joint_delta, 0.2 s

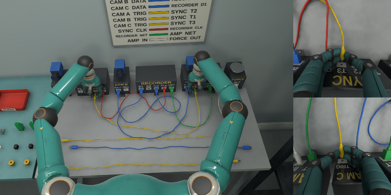R joints 113 59 -78 56 96 -88 -69, 670 -307 830, 2 1 -100, -1 100 1, 6, tips 0 -13 145, 12 10 146, -12 10 146. L joints 108 49 -63 58 84 -96 -57, 663 212 828, -1 1 -100, -2 100 1, 5, tips 0 12 145, 12 -10 147, -12 -10 146. Torso joints 348. Base. Camera -140 -69 1913, 58 1 -81, -2 -100 -3

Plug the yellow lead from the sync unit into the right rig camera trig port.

R500498497501496508502494t500509497i500492497m500492497 L503491498479497502488495t500491495i500508497m500507497 T501 B500500500
